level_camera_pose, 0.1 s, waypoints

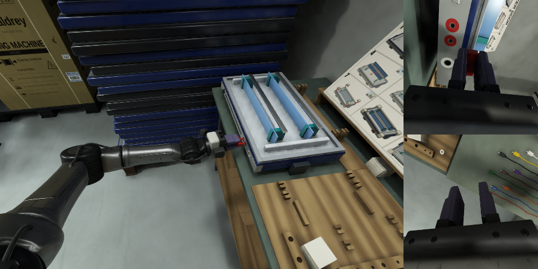R 331 240 -196, 27 92 28, 72 0 -69, 25. L 124 548 458, 97 0 26, -2 -100 7, 15. Base. Head 44 48. Camera 624, 0 74 67, 100 0 0
R583560201527592528572500431025 L531637365597500526498400507015 B500500500 E500500

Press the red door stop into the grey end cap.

R583560201527592527572500430025 L531645369595500532500400500000
